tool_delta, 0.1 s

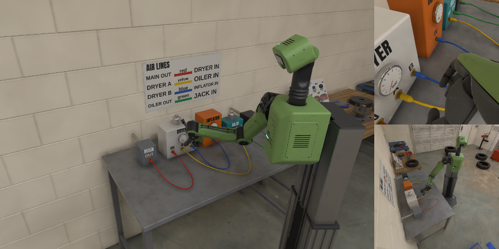R 17 864 1428, -43 86 27, 78 21 59, 26, tips 16 19 106, 16 75 107, 6 44 74, -10 40 66. Base. Camera 986, 0 45 89, 100 0 0

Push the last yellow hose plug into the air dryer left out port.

R497497491500500501501t500500500i500500500m499500500r500500499 B500500500
